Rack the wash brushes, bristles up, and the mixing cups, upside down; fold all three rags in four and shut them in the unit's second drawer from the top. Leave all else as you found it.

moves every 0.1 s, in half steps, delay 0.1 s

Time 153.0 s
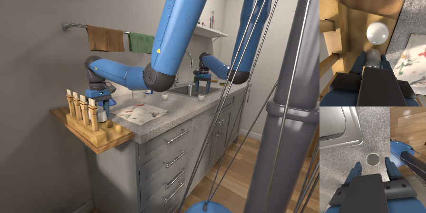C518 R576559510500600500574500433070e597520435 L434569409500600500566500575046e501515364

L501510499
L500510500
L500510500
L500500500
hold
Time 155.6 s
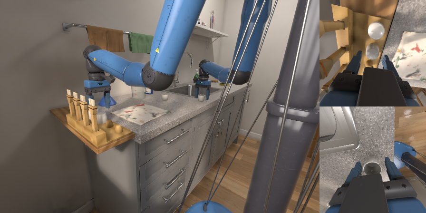C518 R577571510500600500574500433070e598520433 L434558409500600500567500574063e500515365

hold
R500500500500500500496
hold
hold
hold
R501498499500500500496
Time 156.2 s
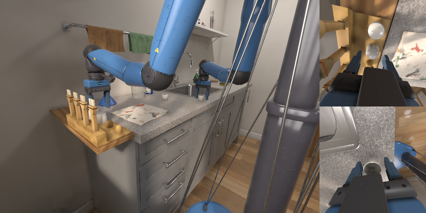C518 R577571510500600500574500433066e598520433 L434558409501600500567500574063e500514365

hold
R499500499500500500496
hold
R500500500500500500496
hold
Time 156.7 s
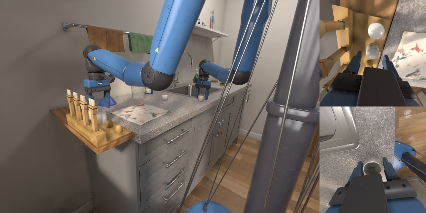C518 R577571510500600500574500433054e598520433 L434558409501600500567500574063e500514365

R500500500500500500496
hold
R500500500500500500496
hold
R500498500500500500496
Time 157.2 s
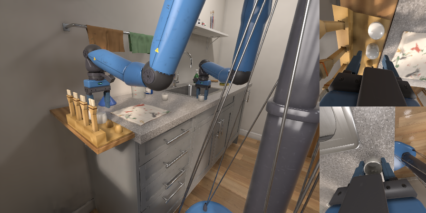C518 R577571510500600500574500433048e598520433 L434558409501600500567500574063e500514365

hold
R500500500500500500496
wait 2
R497488497500500503500 L510496505506498497500
R490474493497500506500 L521490511511498495505
R476462487493502510500 L533484518520498492500
R464458479490502515500 L542480524527496488503
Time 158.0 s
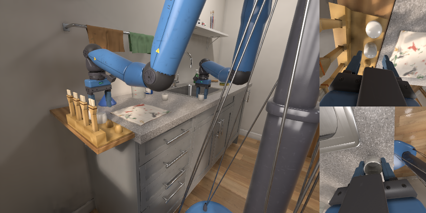C518 R575567509497600498574501433048e597520433 L437557411503600506566493575063e502515364

R450464470487502521500 L546478528530496485500
R439472461485504525500 L547478530530496485500
R433480458484504529500 L546478528530496485500
R430484458482504531500 L547478527530496485503
R429484460481504532500 L549478525530496485500
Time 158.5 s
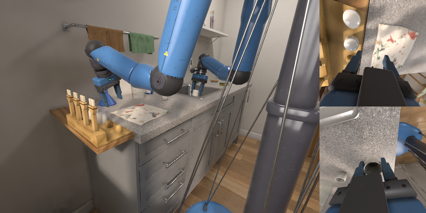C518 R560559499475596485571508430048e597520433 L450551419515593534561464571066e509518358

R432486460481504532500 L547476527530496485505
R432486460481506532500 L545476527530496485500
R430484458482506531500 L543478525529498484500
R430484458482504531500 L540478525529500484500
R429484457479502531500 L537480525527500482500
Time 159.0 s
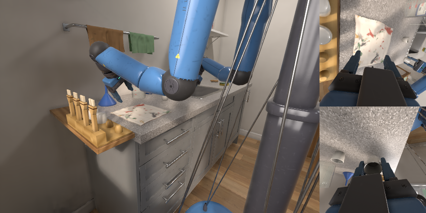C518 R541555488449581471565514425048e598520430 L463544426525577559552438559071e516520353

R429484457478500529500 L532486525525502479500
R429484457478498526500 L526488525523504478505
R432484457475496523500 L523492522523506478500
R433482456472494523500 L521496522522508477500
R435482454471492522500 L521498522521510475500
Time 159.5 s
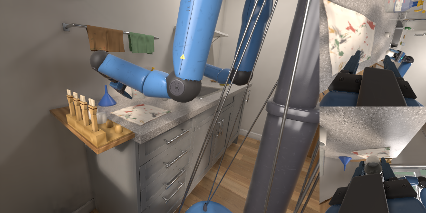C518 R524551477434561456563514423048e597520430 L470541432539557572540419543075e517520352

R433482456473490520500 L521498522521510475497
R433482456473490520500 L519498520521510475500
R433480456471490522500 L518498519521510475507
R435480457471490519500 L518496519522508477500
R436480459471492519500 L518498519522508477500
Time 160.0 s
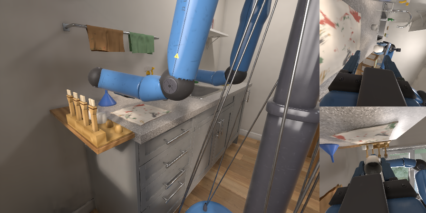C518 R504546462430530435569505428048e591519437 L476541439558528577520404519073e512519356

R436478459473492520500 L516498520519510476500
R436478461474490519500 L515498519518510478500
R447484470478492515500 L511498514516508482500
R465490481486496511500 L508498509510504488500
R483494491 L504498504504502493500
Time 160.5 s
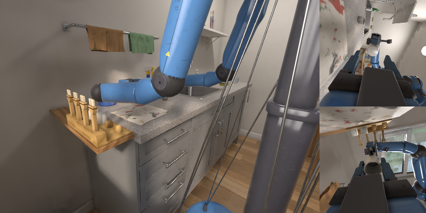C518 R488541452433502426574500433048e582517443 L480540444567502575502400501073e506517360

R497496497499500501500
hold
hold
L505500506500500500503
L512500513500500500496
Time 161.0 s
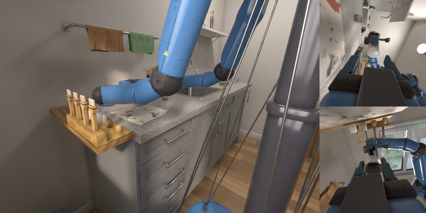C518 R487540451433500426574500433048e582517443 L480540444567500574500400500073e506517360

L519498520
L526498528
L532498531500500500496
L530496529
L522496523
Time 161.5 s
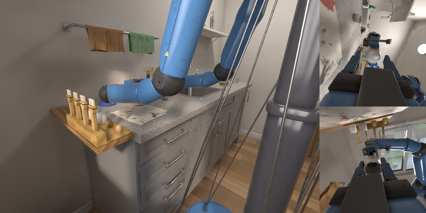C518 R487540452433500426574500433048e582517443 L487540451567500574500400500069e509518361

L514498515500500500497
L508500506
hold
L500498500
L500498500500500500496
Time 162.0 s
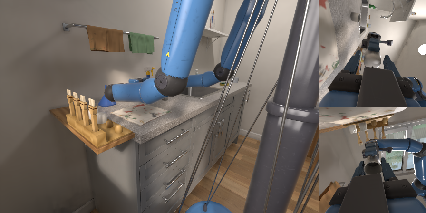C518 R487540452433500426574500433048e582517443 L490540454567500574500400500067e510518361

hold
L500500500500500500496
hold
L500500500500500500496
hold
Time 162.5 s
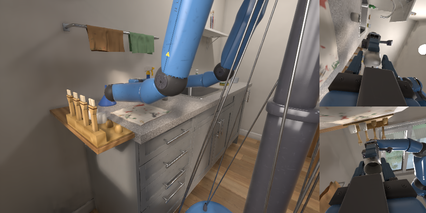C518 R487540452433500426574500433048e582517443 L490539454567500574500400500055e509518362

L500498500501500501496
hold
L500500500500500500496
hold
L501498499500500500496
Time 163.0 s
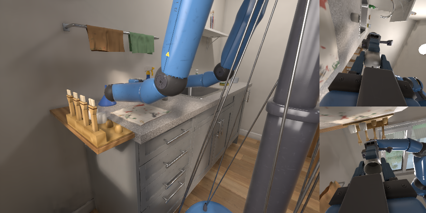C518 R487540452433500425575500433048e582517443 L490540454567500574500400500047e509518362

hold
L501498499500500500496
hold
L500498500500500500505
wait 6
R500502500500500500522
hold
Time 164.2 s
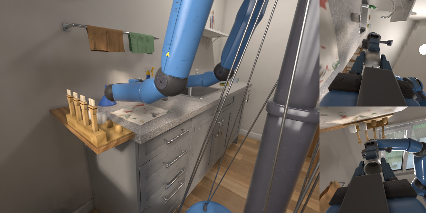C518 R487540452433500425575500433048e582517443 L490539454567500574500400500047e510518361

hold
L501498499
hold
hold
R505500506 L493500493
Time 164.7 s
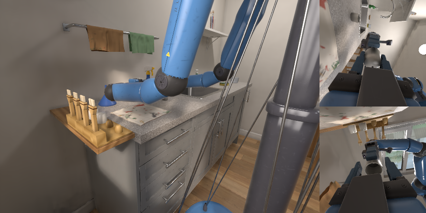C518 R487540452433500425575500433070e582517443 L490539454567500574500400500047e510518361

R514502517501500499500 L484500483499500501500
R523502530504502496500 L473502471494498505500
R530504543510504493500 L464506459491496511500
R531508548514506489500 L464508457488494514500
R526512545519508488500 L469510461484492518500
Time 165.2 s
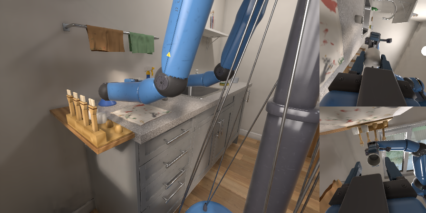C518 R491541458432505427574500432070e583517444 L484540448566506575505400504047e509518359

R519514540522508485500 L473512465481492524500
R512514539525508482500 L475512468479490525500
R509514538526510481500 L477512470479490525500
R509516538526510481500 L478512471478490526500
R509516538526510481500 L478512471478490526500
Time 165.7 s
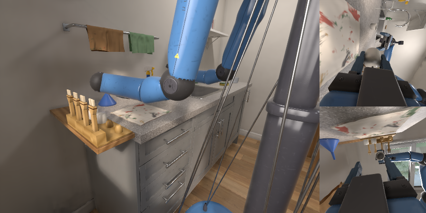C518 R496545471429533438567506426070e586518444 L476544437553536577526407525047e515519354

R509514538525510482500 L477512470479490525500
R510514537526508484500 L475510468478490523500
R510516537526508481500 L475510468477492525500
R509516538525508479500 L476510465477494525500
R510514540525506479500 L474510464475494523500
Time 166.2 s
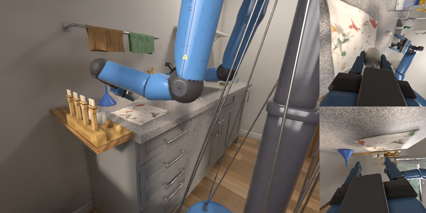C518 R499549481432556453563512423070e586518444 L470547429537560571542421545047e519520351

R512512539523504478500 L474512464473498520500
R515512536522502477500 L474512464471502519500
R515514536519500474500 L473512462470502518500
R515514536518498472500 L474514461468504516500
R515512536518496472500 L474514461467504515500
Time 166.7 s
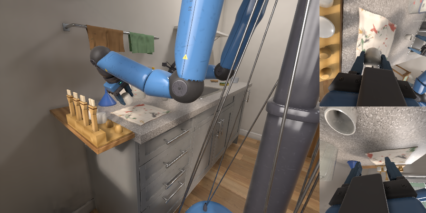C518 R502553491445578469564515424070e583517447 L462550419522582553554445563047e519520352

R516512537518496472500 L474514461467504515500
R516512537516496471500 L474512461470504515500
R517510536516496471500 L476512460470504515500
R516510537518496472500 L474512458468504513500
R517510536518496472500 L474512458470504515500
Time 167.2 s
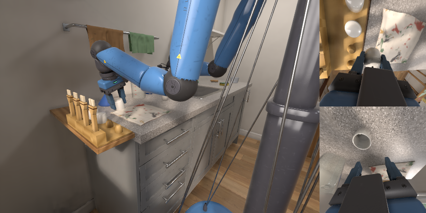C518 R506556502469593482570509429070e576513453 L455554408511596525563474573047e515519354

R516508537518496472500 L476516460474504513500
R516508537516496471500 L478524465477502511500
R515506533515496475500 L481524471484502507500
R511502523512498483500 L486518480491502505500
R507500513507500490500 L493512490
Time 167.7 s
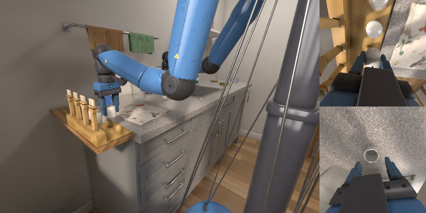C518 R510559512495600497574502433070e569510457 L449559397502600502567498575046e514519355

R503498506503500494500 L499504496499500501500
hold
hold
hold
L500500500
L499502501
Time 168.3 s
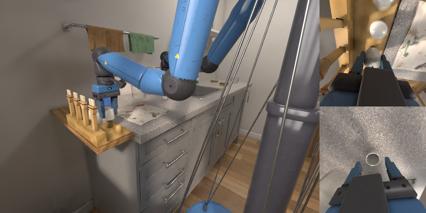C518 R511559514500600500574500433070e568509458 L448561396500600500567500574047e514519355

R501500499 L499506501
L501508501
L501510501
L499510501
L499508501
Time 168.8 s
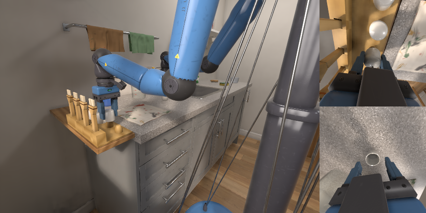C518 R511559514500600500574500433070e568509458 L448563396500600500567500574047e515519355

L500508500
L501510499
L500510497
L499510499
L500510500
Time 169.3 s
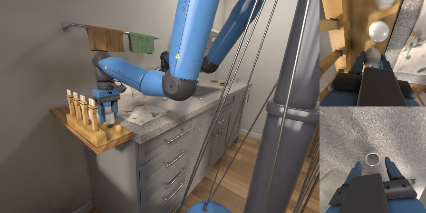C518 R511559514500600500574500433070e568509458 L447566396500600500567500574047e515519355

L501508499
L501508499
L500510500
L501510501
L501508501
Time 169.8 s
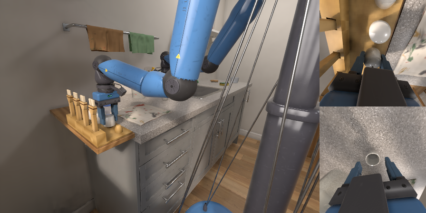C518 R511559514500600500574500433070e568509458 L448569396500600500567500574047e515519354

L501508499
L501510499
L501510499
L500500500
hold
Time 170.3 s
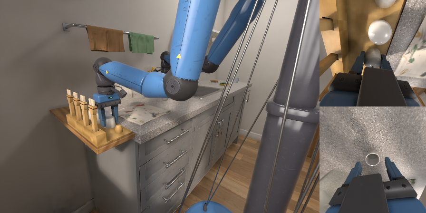C518 R512559514500600500574500433070e568509458 L448570396500600500567500574046e515519354

hold
hold
hold
hold
L501500499500500500516
